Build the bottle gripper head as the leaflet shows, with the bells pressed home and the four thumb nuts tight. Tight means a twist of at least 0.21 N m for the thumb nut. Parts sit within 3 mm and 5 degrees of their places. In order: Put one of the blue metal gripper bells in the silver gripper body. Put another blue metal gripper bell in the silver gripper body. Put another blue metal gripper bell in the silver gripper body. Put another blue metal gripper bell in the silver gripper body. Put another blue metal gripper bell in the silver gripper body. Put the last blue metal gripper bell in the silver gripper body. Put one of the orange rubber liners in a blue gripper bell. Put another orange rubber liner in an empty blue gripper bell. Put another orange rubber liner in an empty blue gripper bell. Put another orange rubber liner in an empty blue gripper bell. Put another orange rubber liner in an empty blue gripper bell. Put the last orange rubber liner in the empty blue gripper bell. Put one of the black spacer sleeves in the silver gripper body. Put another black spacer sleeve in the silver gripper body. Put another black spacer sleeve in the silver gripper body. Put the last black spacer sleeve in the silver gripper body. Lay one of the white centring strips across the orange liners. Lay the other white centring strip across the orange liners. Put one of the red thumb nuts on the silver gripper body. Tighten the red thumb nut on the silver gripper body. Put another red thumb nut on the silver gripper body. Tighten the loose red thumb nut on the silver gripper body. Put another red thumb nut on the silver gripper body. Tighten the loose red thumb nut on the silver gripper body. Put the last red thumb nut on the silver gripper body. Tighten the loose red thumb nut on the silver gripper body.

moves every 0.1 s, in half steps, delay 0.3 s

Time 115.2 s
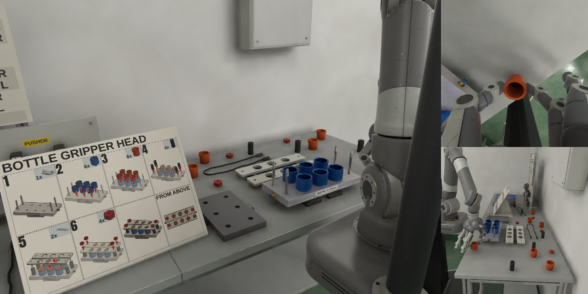C521 R630611491499600500596501471035t500469675i530601674m500528677r470604672e593483421

R491422508r500498501
R484422511
R475426509
R465440503
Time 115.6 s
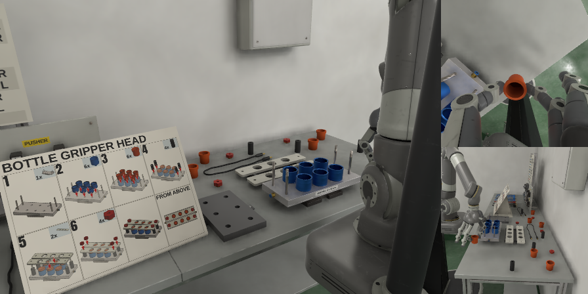C521 R629598492500600501596500471035t500469675i530596676m500528677r470600674e593482411

R452458496500500503500
R436474488502500504500
R425488482501502506500t500512497i500499500m500482495r500498501
R419494480501502506500t500510498m500484496
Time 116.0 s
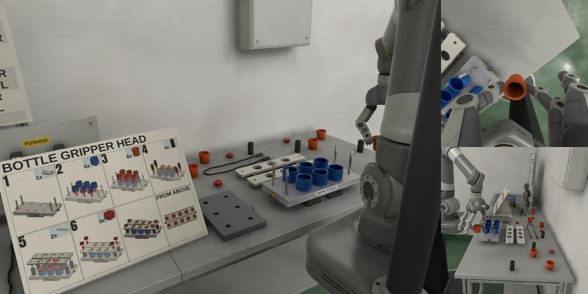C521 R622583493499600501596501471035t500469675i530595676m500528677r470599675e593481403

R421496482501500506500t500512497m500481495
R423498481501500506500t500513496m500479493
R427502484t500514496m500478493
R438510485502500504500t500512497m500481494
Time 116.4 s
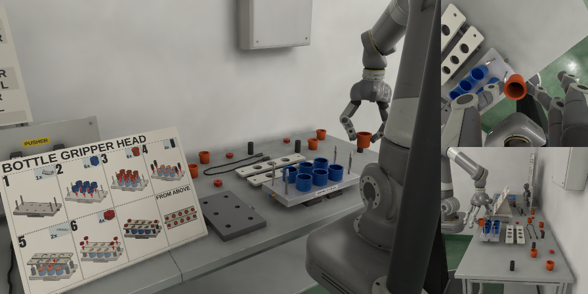C521 R606580489496600502595504470036t500469675i530594677m500528677r470598676e594482394

R454520484502500504500t500510497m500484495r500499500
R471530485t500512497m500481494
R484538488t500510497m500484495r500499500
R492536491t500505499i500499500m500491498r500497501
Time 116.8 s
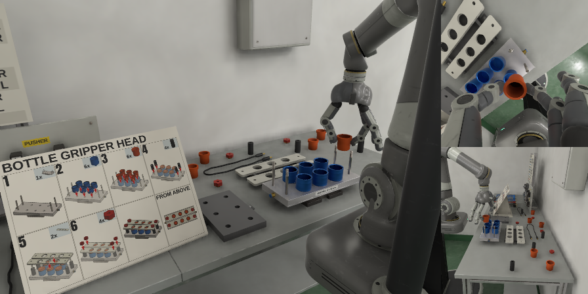C521 R591582485494600503595507470035t500470675i530594676m500528678r470597676e594482389

R498528493
R501522496i500501500r500499500
R501516498i500501500m500490497
R500510500
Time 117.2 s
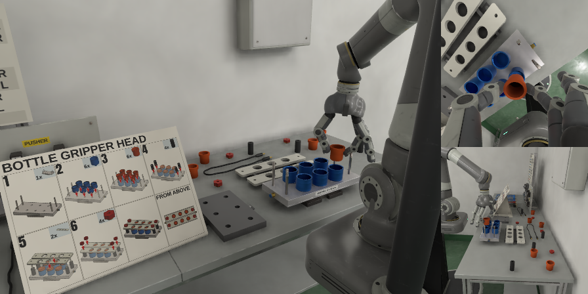C521 R587589483493600503595507470036t500469676i530593677m500529678r470595676e594482390

R501506498
hold
hold
hold
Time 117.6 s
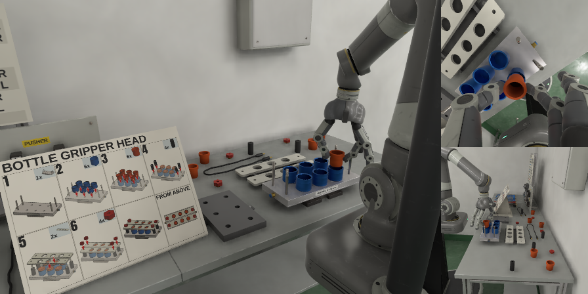C521 R587593482493600503595508470036t500469676i530594676m500529678r470594676e594482391

R500502500
R500504500499500502500
R500508500
R500510500
R500510500
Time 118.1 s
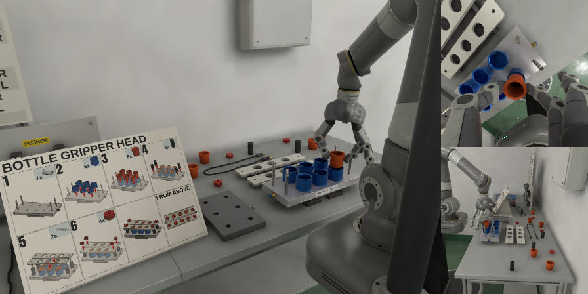C521 R588593482493600503595508470036t500469676i530594676m500529678r470594676e594482391

R500508500
R500510500
R500510500
R500508500
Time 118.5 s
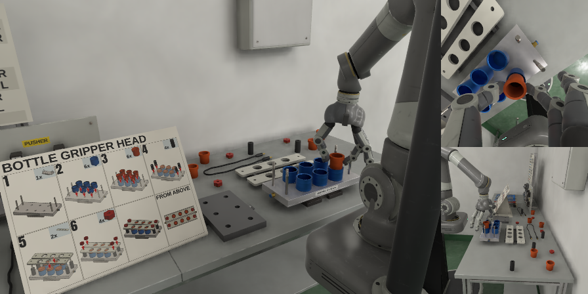C521 R588595482492600503595508470036t500469676i530594676m500528678r470594676e594482393

R500504497
R500502497
hold
hold
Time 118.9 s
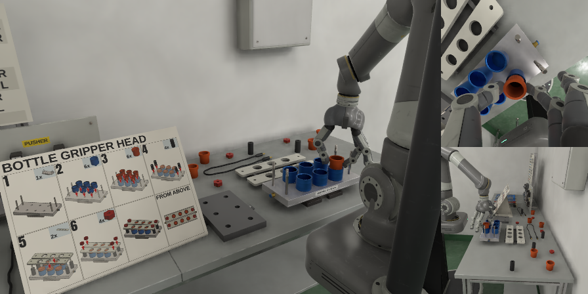C521 R588597482492600503595508470036t500469676i530594676m500528678r470594676e593482393

R500502500
R500506500
R502510501
R502514501
R500518500t500508498m500489497
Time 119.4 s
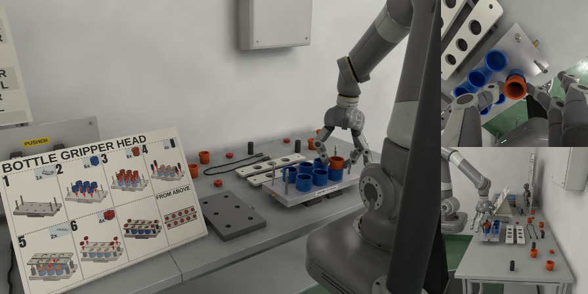C521 R587598482492600503595508470036t500469676i530594676m500528678r470594676e593482394

R499520502499500502500t500509497m500488497
R496520502t500510497m500487498
R496522502t500511497m500485498
Rt500512496m500483497
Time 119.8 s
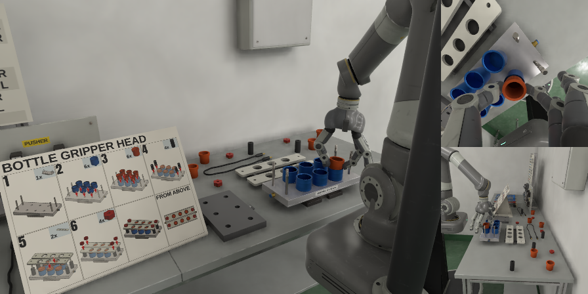C521 R588599482493600503595507470032t500470675i530594676m500525675r470594676e593481395

Rt500513496m500482497
hold
hold
R496518502
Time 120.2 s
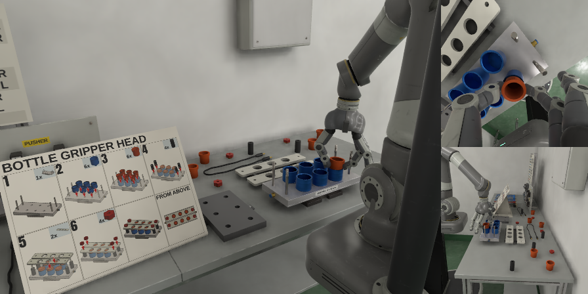C521 R588599482494600502595507470031t500471675i530594676m500525673r470594676e593481395

R495516504
R496512502
R496508502
R496504502
R496500502
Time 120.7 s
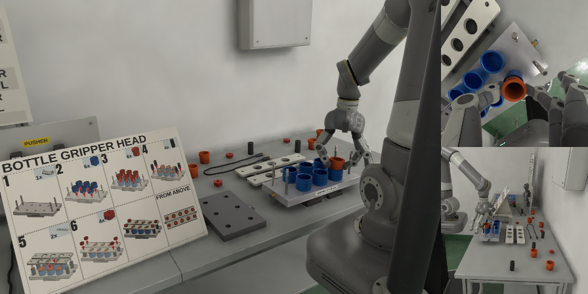C521 R588599482494600502595507470031t500471675i530594676m500525674r470594676e593482395

R498498503
Rt500513496m500480494
R498500503
Rm500479493
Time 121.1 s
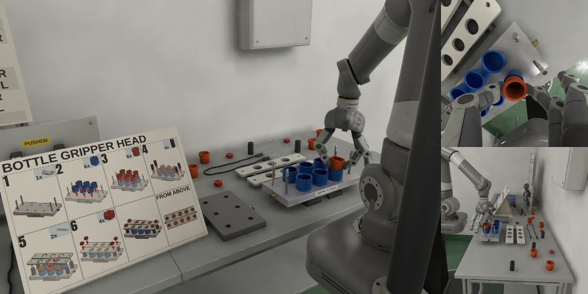C521 R588599482493600502595507470030t500472675i530594676m500526676r470594676e593482395

hold
hold
Rt500506498m500489497
Rt500501500m500499500
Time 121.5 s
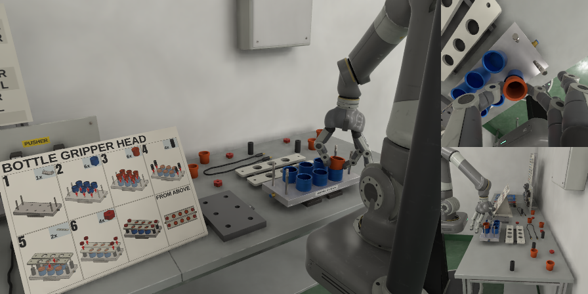C521 R588599482492600502595508470030t500472675i530594676m500526676r470594676e593482395

Rt500498500m500501500
Rt500497500m500502500
Rt500496500m500503500
Rt500491500i500509496m500508500r500509496
Rt500490500i500517491m500512501r500519490
Ri500520488m500508501r500520489
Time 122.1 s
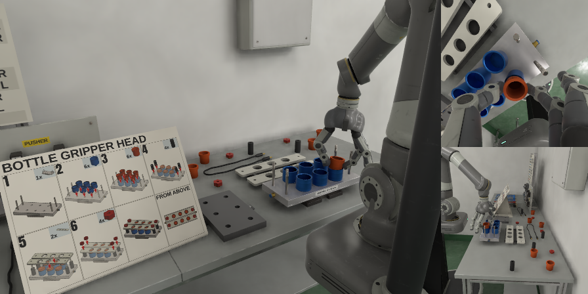C521 R588599482492600502595508470036t500469675i530594676m500529676r470594676e593482395

Ri500519487m500504501r500516489
Rt500497501i500514490r500511491
Ri500509493r500505496
Rr500506495
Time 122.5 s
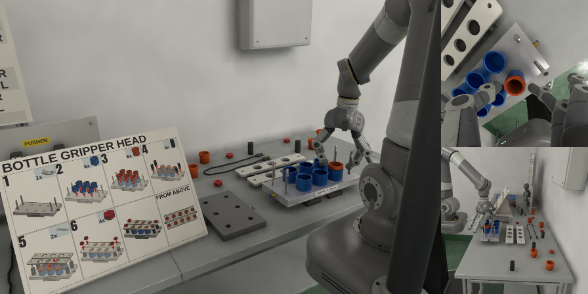C521 R588599482492600502595508470055t500460675i530615665m500539677r470616664e593482395

Ri500502498
Rr500505496
Ri500501499r500505496
R500496500r500504496
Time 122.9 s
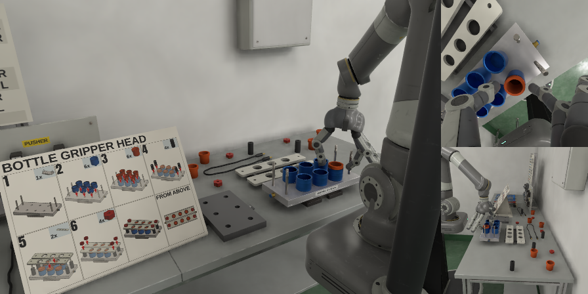C521 R588599482492600502595508470058t500458676i530624658m500539678r470619662e593482395

R500492500r500502498
R499480502r500503497
R496466505
R496454512
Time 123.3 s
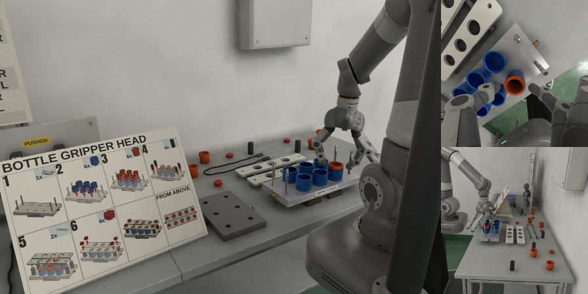C521 R588598482492600502595508470058t500458676i530624657m500539678r470621660e593482394

R498446522
R503452538498500499500
R510466559498500496500
R517482576498500496500t500497500m500503501
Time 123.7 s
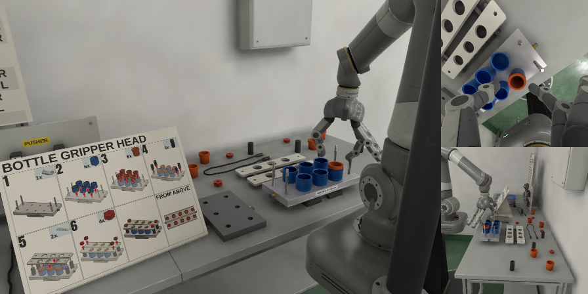C521 R587588485492600503595508470058t500458676i530624657m500539678r470622659e594482392

R521494587498500496500
R525498595499500494500m500503500
R524500600501500493500
R523504601499500494500
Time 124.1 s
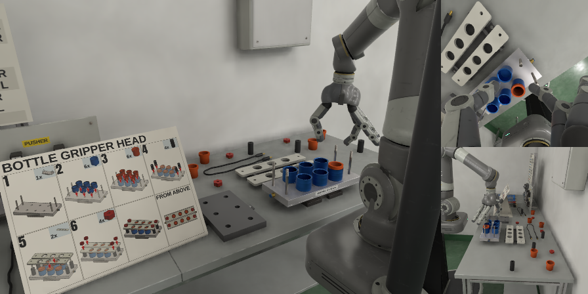C521 R590583501495600501595505469061t500457676i530624657m500541678r470622659e590482407

R524508600501500496500
R517514599
R505520598
R501526600
